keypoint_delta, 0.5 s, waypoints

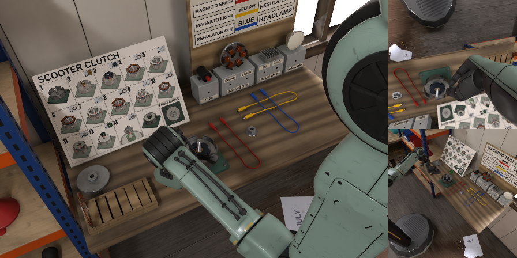R -62 736 597, 23 45 86, -33 87 -37, 0, tips 20 43 149, 22 69 150, 8 53 89, -13 48 80. Camera 856, -4 72 69, 100 6 0

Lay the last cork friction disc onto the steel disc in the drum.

R472486487499517492491522486t500498500i500502500m500500500r500500500
